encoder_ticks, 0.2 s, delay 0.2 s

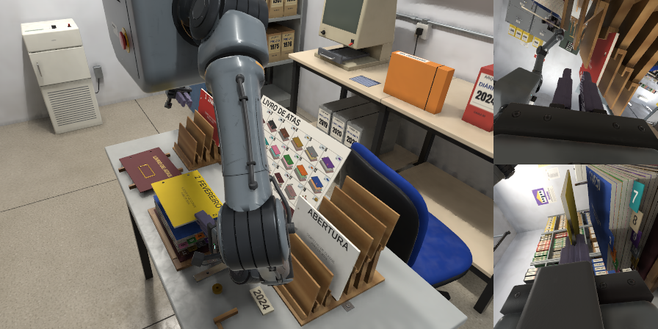R joints -25 47 -44 88 -57 44 57, 7 -117 116, -13 99 -1, 0 -1 -100, 4. L joints 37 69 -111 54 -21 101 14, 200 479 164, -3 -99 -12, 96 1 -29, 17. Torso joints 595. Base. Camera -231 -797 773, 40 72 -57, 88 -48 0
1766,2581,1551,3051,1400,2549,2691,4,2468,2832,780,2661,1809,3195,2203,17,595,0,0,2048

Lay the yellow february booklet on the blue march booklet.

1772,2579,1547,3044,1397,2553,2687,0,2507,2808,788,2633,1826,3193,2215,17,595,0,0,2048
